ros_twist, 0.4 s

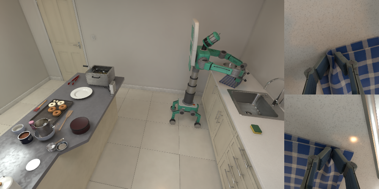R 552 -190 15, 0 0 -100, -56 -83 0, 5. L 691 20 20, 17 -12 -98, -56 -83 0, 15. Base. Camera -424 -2171 1107, -15 80 -58, 98 19 1

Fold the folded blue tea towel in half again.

right_twist: {linear: {x: 0.007, y: 0.009, z: -0.001}, angular: {x: -0.01, y: 0.02, z: 0.00}}
right_gripper: {position: 0.000}
left_twist: {linear: {x: -0.004, y: -0.005, z: 0.001}, angular: {x: -0.02, y: 0.00, z: 0.00}}
left_gripper: {position: 0.003}
cmd_vel: {linear: {x: 0.000, y: 0.000}, angular: {z: 0.000}}
